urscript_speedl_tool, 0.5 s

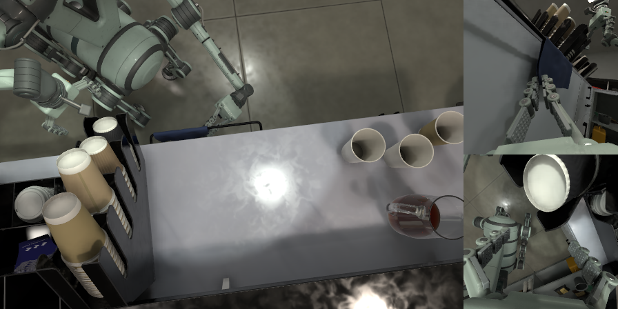R -392 894 245, 0 100 0, -61 0 -79, 116. L -83 1153 251, -52 -48 -71, -60 -39 70, 7. Camera 1786, 0 99 15, 100 0 0

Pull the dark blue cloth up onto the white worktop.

speedl(in_tool([0.000, 0.000, 0.000, 0.00, 0.00, 0.00]), a=5) # right
rq_move(0) # right
speedl(in_tool([-0.006, 0.000, -0.006, 0.00, 0.00, 0.00]), a=5) # left
rq_move(223) # left
